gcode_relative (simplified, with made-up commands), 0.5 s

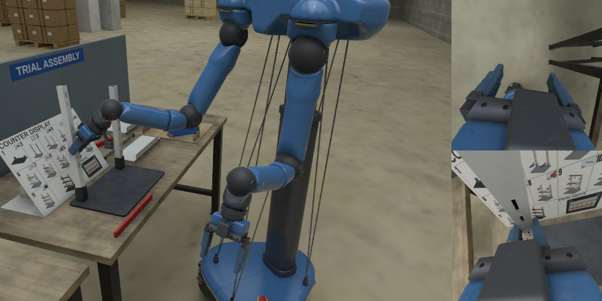R 707 -275 949, 56 -38 -74, -71 -68 -18, 25. L 463 396 859, 31 14 -94, 51 -86 4, 94. Base. Camera 856 1040 1537, -47 -77 -42, -86 50 4

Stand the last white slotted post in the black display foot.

T1 G91 G1 X0.0 Y29.2 Z-3.0 A-9.9 B-0.3 C0.2 S0.3
